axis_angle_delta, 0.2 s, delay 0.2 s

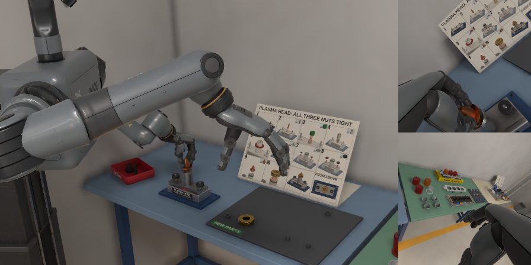R 543 -269 439, 0 0 -100, 100 0 0, 96, tips 17 -13 122, 29 106 123, 6 107 125, -18 107 121. L 303 429 133, 1 8 -100, -58 -81 -7, 16, tips 17 -29 124, 25 -62 125, 6 -60 125, -14 -43 56. Camera 550 -1168 853, -11 93 -35, 99 10 -7

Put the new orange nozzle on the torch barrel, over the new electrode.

right position: 0.0 0.0 0.0
left position: 0.0 -0.1 -0.8; rotation: 1.00 -0.07 0.05 6.3; gripper: 0.1; thumb: 0.2 -1.7 -0.5; index: -0.1 0.9 -0.2; middle: 0.0 0.7 -0.3; ring: 0.0 0.0 0.0
